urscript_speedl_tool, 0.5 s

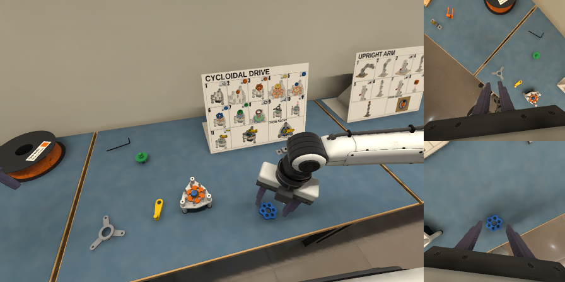R 178 525 210, 0 100 0, 91 0 -41, 68. L -346 266 133, 0 100 0, 44 0 90, 21. Base. Head -9 48. Camera 571, 0 74 67, 100 0 0

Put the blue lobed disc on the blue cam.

speedl(in_tool([0.002, -0.001, 0.039, 0.00, 0.00, 0.00]), a=5) # right
rq_move(119) # right
speedl(in_tool([0.000, 0.000, 0.000, 0.00, 0.00, 0.00]), a=5) # left
rq_move(214) # left
set_base([0.000, 0.000, 0.000])
set_head([0.00, 0.00])
